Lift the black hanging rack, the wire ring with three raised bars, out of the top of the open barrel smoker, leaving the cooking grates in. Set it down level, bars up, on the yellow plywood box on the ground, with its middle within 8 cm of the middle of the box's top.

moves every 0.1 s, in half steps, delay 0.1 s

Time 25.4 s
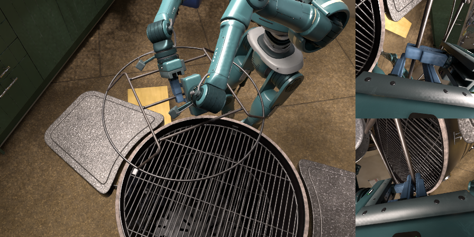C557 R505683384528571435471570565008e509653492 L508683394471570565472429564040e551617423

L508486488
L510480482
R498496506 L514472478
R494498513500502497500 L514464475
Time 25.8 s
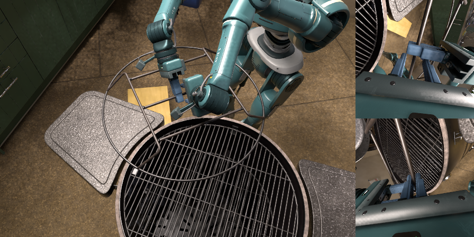C557 R505683384528571435471570565008e508654492 L510678390471570565472429564040e552616420

R489500525500504497500 L514460475502498501500
R481500537500504500500 L515458476503496503500
R475502550500504500500e469500555 L513456479502496504500
R469504563500506497500e465502568 L507456482502496504500
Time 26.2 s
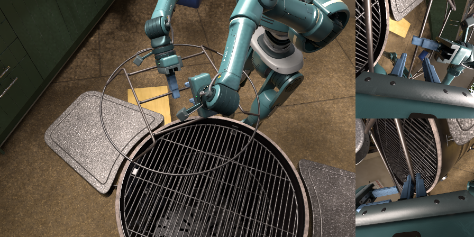C557 R501685392525571434473571565008e503654501 L513669384469569565472428563040e555612416

R462506575500508497500e465504578 L503458487505494504500
R457510584501510498500 L499460492505492507500
R456512591501510498500 L497462495505492507500
R453512594500510497500 L497462497503492505500
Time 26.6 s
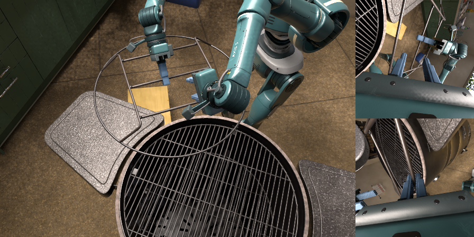C557 R492688409520571432478571567008e496656520 L513660382462565566471424559040e558608415

R451514597500510497500 L497464497503492505500
R451514597500512500500 L497466497506490505500
R452514596500512500500 L495464496506490505500
R453514594501510498500 L495464496505492507500
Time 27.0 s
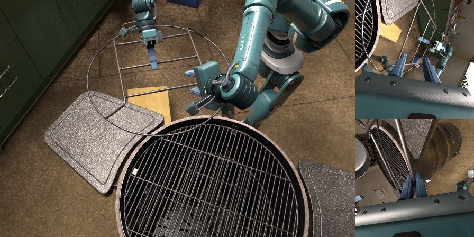C557 R481692431514571431484571569008e494659541 L512653381455562565470421554040e561605415

R453512594500510497500 L497462495505492507500
R453512594500512497500e513504577 L498462496505492507500
R453510594500512500500e517502575 L498464496505492507500
R453508591500512500500e518500565 L497464497505490507500
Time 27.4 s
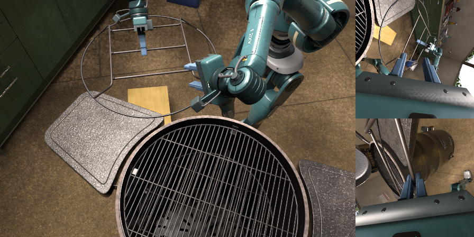C557 R470696451509571430490571570008e497661558 L511644380448557564471418549040e564602414

R453508591501512498500 L495466496505490504500
R452512593501512498500 L495466496505492504500
R453516594500512500500 L497464495505492507500
R456518591500512500500 L498462496505492507500
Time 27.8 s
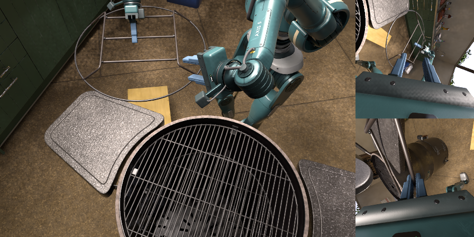C557 R459700472503571429496571571008e502663571 L510637379442552562471415544040e566599415

R459522584498512499500 L498462496505492507500
R466532573498514499500 L498464496505492507500
R472544563501516498500 L497466495505492507500
R480556554501516498500 L497464495503490505500
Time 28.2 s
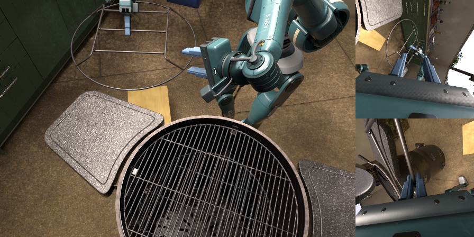C557 R451708488495571429503571571008e507665580 L509629378436547560473412540040e569597415

R486570544500518500500 L497464495505490504500
R490582536500520500500e515518516 L498464496506492505500
R494590529500520497500e511516509 L498466496505492507500
R496596523500520497500 L498466496505492507500
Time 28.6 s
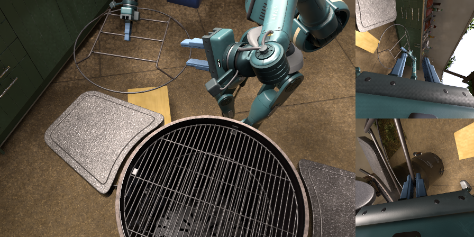C557 R448727496485571431514571569008e510669583 L508621377430543557474410535040e571594416

R499596523500520500500 L498464496505492507500
R502596523500520500500 L500464494503492505500
R500596521500520500500 L501466493503492505500
R501596517498520499500 L500466494505492507500
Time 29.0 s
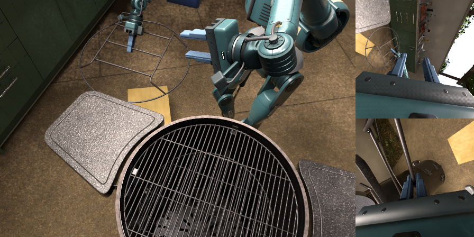C557 R447750501474571434524571566008e512678582 L507613376425538554476408530040e574592416

R501596517498520499500 L498466493506492505500
R503596518498518499500 L498466496506492505500
R504590520500518500500 L500468497503492505500
R506578518500516500500 L500472497503494505500
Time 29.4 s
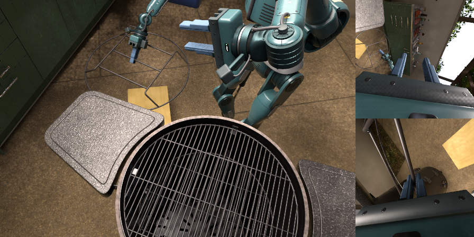C557 R447772505465571439534571562008e515690577 L506606375420533551478406525040e576591417

R504560514498514499500 L500476497503494505500
R504546511500510497500 L500482497
R502532507500508500500 L501486498502496501500
R502518504 L501490498
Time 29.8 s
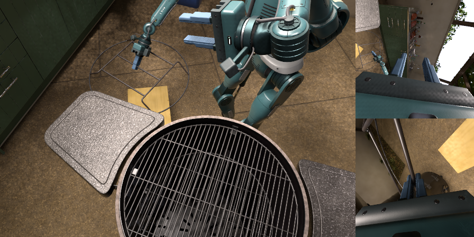C557 R447784508460571442539571559008e518698573 L506602374418530548479405523040e577590418

R503508503498502499500
hold
R502496501
hold
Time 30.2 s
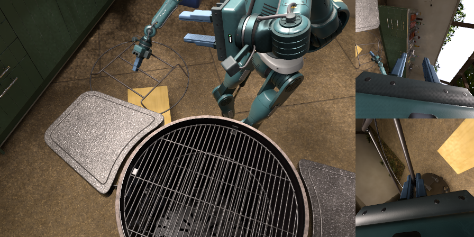C557 R447786508459571442540571558008e519700572 L506601374417530548479405523040e577590418

L503498500
R502496501 L503500500
R502500501 L503506500
R502508501e497506503 L501512498e505510497
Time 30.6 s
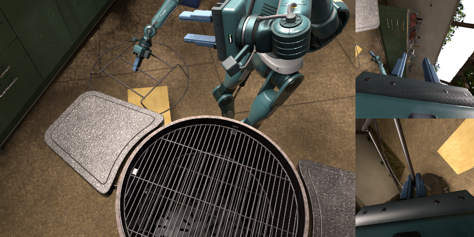C557 R447787508459571442540571558008e519700572 L506602374417530548479405523040e577590418

R502514501e495514506 L501520498e505520497
R502520501e498522506 L503526500e503528500
R500526500e499530504 L503530500e500534500
R500534500e500538503 L503538500e500540500
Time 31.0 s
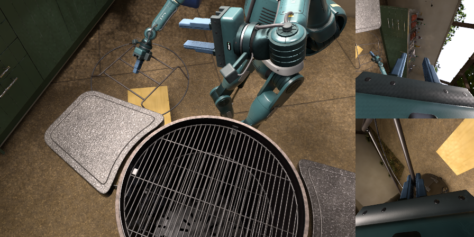C557 R447793508459571442540571559008e518706572 L506607374417530548479405523040e578596417

R500538500e502542501 L501544498e500542500
R500544500e504546498 L500550500e499542502
R502544501e504546498 L503550500e499542502
R504542501e502542501 L503544500e499542502
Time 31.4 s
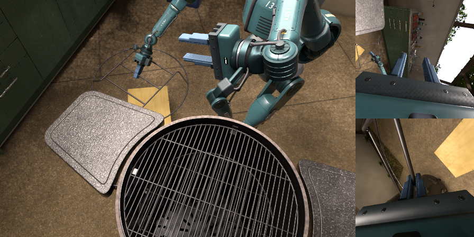C557 R447803508459571442540571559008e519716571 L506618374417530548479405523040e578605418

R503534500e499538504 L503538500e500540500
R500532500e499536504 L503538500e500540500
R499534502e500538503 L503540500e500540500
R502536501e500540503 L502540501e500540500
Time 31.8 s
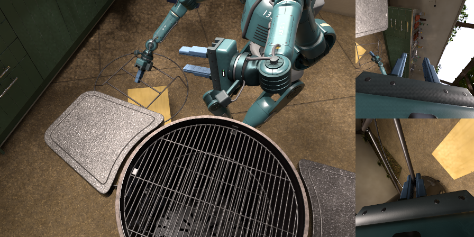C557 R447812508459571442540571558008e519725571 L506627374417530548479405523040e578614418

R503538500e500540503 L500542500e500540500
R500534500e499536504 L501538498e500540500
R500534500e500538503 L503540500e500540500
R502532501e500538506 L503540500e500540500
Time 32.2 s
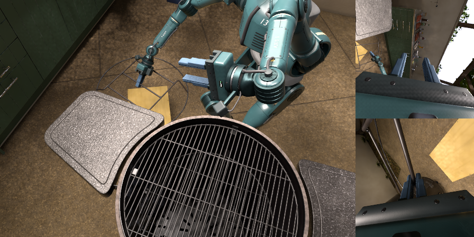C557 R447821508459571442540571558008e519735570 L506637374417530548479405523040e578623418

R502534501e500536506 L503538500e500540500
R502536501e500538503 L503540500e500540500
R500536500e500538503 L501540498e500540500
R502534501e499538504 L500538500e500540500
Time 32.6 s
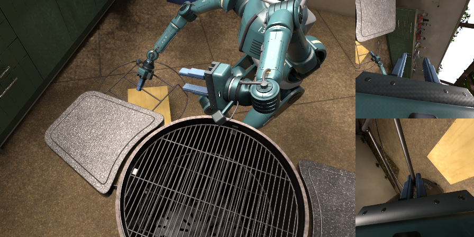C557 R448831508459571442540571558008e519744570 L506646374417530548479405523040e577632418

R500532500e500536506 L502536501e500540500
R500534500e500538503 L503540500e500540500
R500534500e500538503 L503540500e500540500
R502534501e500536506 L501540498e500540500
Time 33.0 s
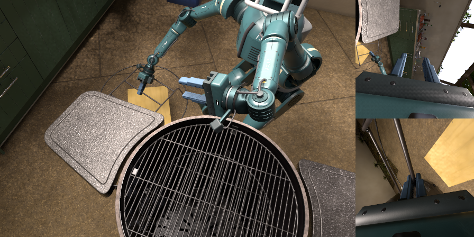C557 R447839508459571442540571558008e519753570 L506655374417530548479405523040e578641418

R502534501e500536506 L502536501e500540500
R502534501e500538503 L503540500e500540500
R500532500e500536503 L501538498e500540500
R502536501e500538503 L501540498e500540500
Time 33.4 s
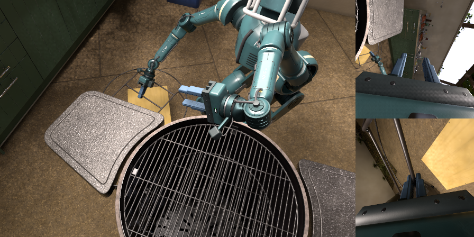C557 R447848508459571442540571558008e519761571 L506663374417530548479405523040e577650418

R500536500e500540503 L503542500e500540500
R502536501e500540503 L502542501e500540500
R500532500e499534507 L502536501e500540500
R502534501e500536506 L501538498e500542500
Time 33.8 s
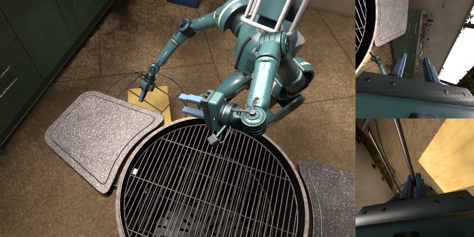C557 R448857508459571442540571558008e519770571 L506673374417530548479405523040e578659418

R502536501e500540503 L501540498e500540500
R502534501e500538503 L501538498e500540500
R500534500e500538503 L502538501e500540500
R499534502e500538503 L503540500e500540500
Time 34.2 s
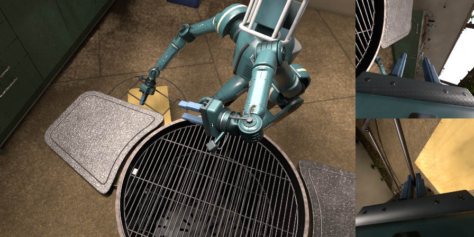C557 R447866508459571442540571558008e519779571 L506681374417530548479405523040e577668418

R502534501e499536504 L502540501e500540500
R500532500e499536504 L503538500e500540500
R500532500e500536506 L501536498e501540498
R500528500e498532509 L500532500e501540498
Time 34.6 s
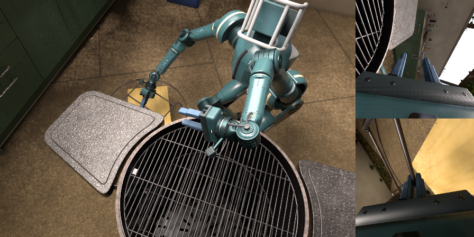C557 R447875508459571442540571558008e519788571 L506690374417530548479405523040e578677417

R502520501e495524512 L502526501e503536500
R500512503e498516509 L503518500e503524500
R500506503e500510503 L501510498e501512498
R500500500e502504501
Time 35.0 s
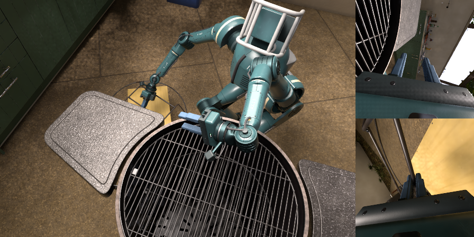C557 R447879508459571442540571558008e518792572 L506694374417530548479405523040e578683417

hold
L503502500
hold
hold
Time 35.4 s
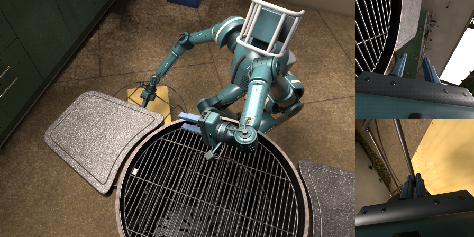C557 R448880508459571442540571558008e518793572 L506695374417530548479405523040e578683417

R502498504500504500500
R502502507500508500500
R502506513498512499500
R504510517497518497500
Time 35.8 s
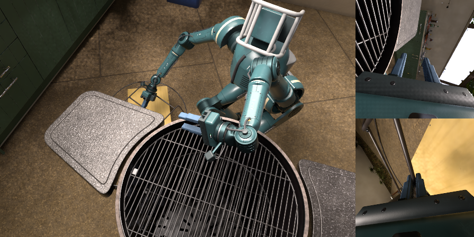C557 R448881509456571445543571556008e518793572 L506695374417530548479405523040e578683417

R505516522497524497500
R503520524497526500500
R505522522497526500500
R507522522498526499500
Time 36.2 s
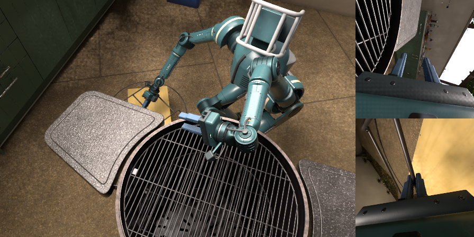C557 R448887514446570454554571545008e519793572 L506695374417530548479405523040e578683417

R506520524498528499500
R506520526498528499500
R508524525498526499500
R505524522498522499500
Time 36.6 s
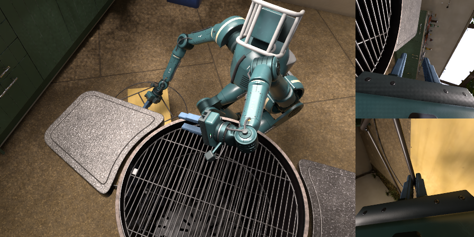C557 R449892520438571466563571532008e517793569 L506695374417530548479405523040e578683417

R506528518498518499500
R505530512497514500500
R503532505
R502530501500502500500
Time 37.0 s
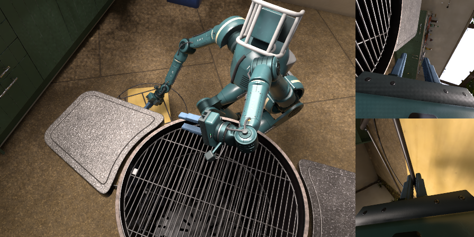C557 R450900523435571472566571524008e521800564 L506695374417530548479405523040e578683417

R502524501
R502518501
R502514507
R500508506
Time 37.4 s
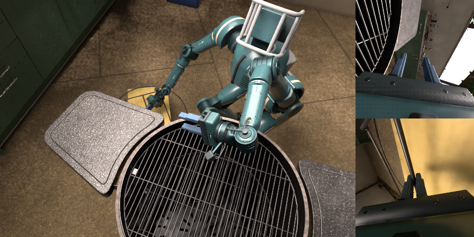C557 R450904523435570472567571523008e524804560 L506695374417530548479405523040e578683417

R500506506
hold
hold
R502506504503500500540
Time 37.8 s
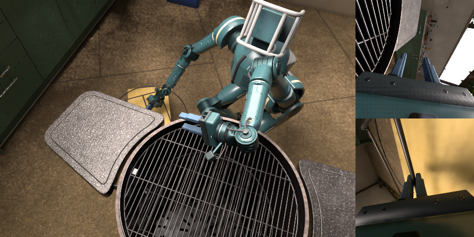C557 R450904523435570472566571523008e524805560 L506695374417530548479405523040e578683417

R502506504503500500540
R500506503501498498540
R500502500500498500535
hold
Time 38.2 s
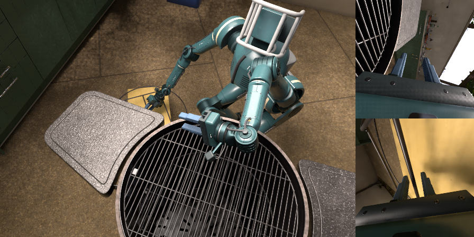C557 R450905523435570472566571524038e524805559 L506695374417530548479405523040e578683417

hold
hold
hold
R503500500
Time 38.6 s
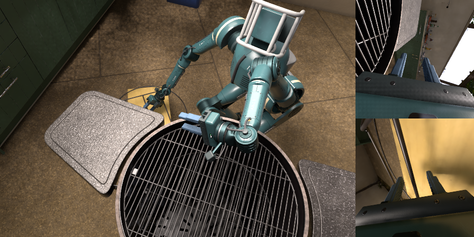C557 R450905523435570472566571524055e525805559 L506695374417530548479405523040e578683417

R506492502
R513484506
R521470510
R529456512
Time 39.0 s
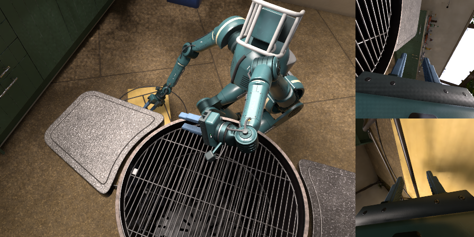C557 R453902524435570472566571524055e523801566 L506695374417530548479405523040e578683417

R531442513
R528428511
R523416510
R518412507
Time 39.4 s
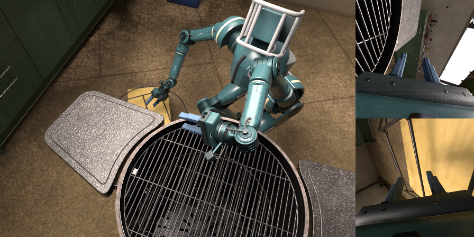C557 R459886527435571472566571524055e520787580 L506695374417530548479405523040e578683417

R510430503
R506456500
R501480498
R500492500
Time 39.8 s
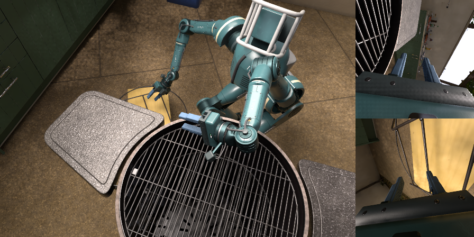C557 R461875528435571472567571524055e519779586 L506695374417530548479405523040e578683417

hold
R498500499
hold
hold
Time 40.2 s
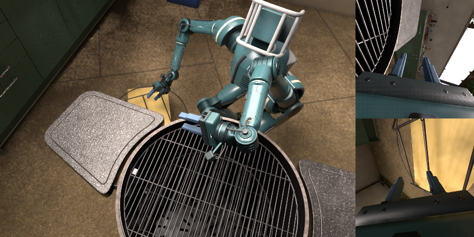C557 R461875528435570472566571524055e519779586 L506695374417530548479405523040e578683417

hold
hold
hold
hold
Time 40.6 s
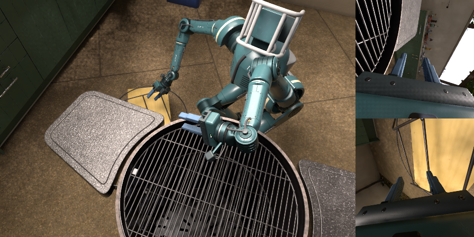C557 R461875528435570472566571524055e519779586 L506695374417530548479405523040e578683417

hold
hold
hold
hold
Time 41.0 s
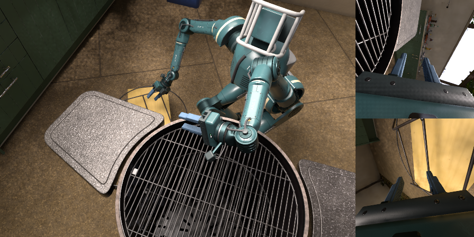C557 R461875528435570472566571524055e519779586 L506695374417530548479405523040e578683417

hold
hold
hold
hold
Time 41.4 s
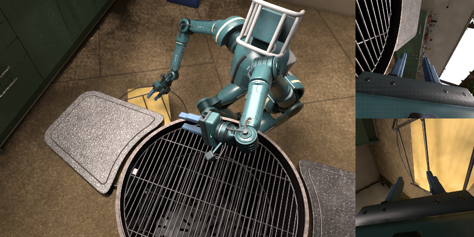C557 R461875528435570472566571524055e519779586 L506695374417530548479405523040e578683417

done
